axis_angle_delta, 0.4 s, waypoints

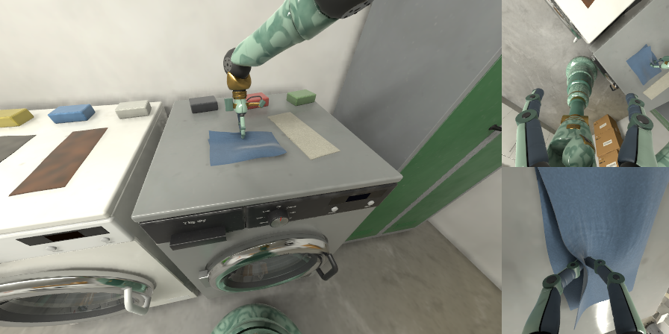R 335 -400 22, -18 18 -97, -70 67 25, 0, tips 0 -5 98, 0 4 99. L 357 -36 407, 0 0 -100, 0 -100 0, 83, tips 0 50 96, 0 -49 97. Head -55 43. Camera 79 -70 284, 41 -60 -68, -82 -57 0

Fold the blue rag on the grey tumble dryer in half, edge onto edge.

right position: 0.4 -0.3 0.4; rotation: -0.72 -0.69 0.00 3.0; thumb: 0.0 0.9 -0.5; index: 0.0 -1.4 -0.8
left position: 0.0 0.0 0.0; rotation: -0.72 -0.69 -0.01 0.1
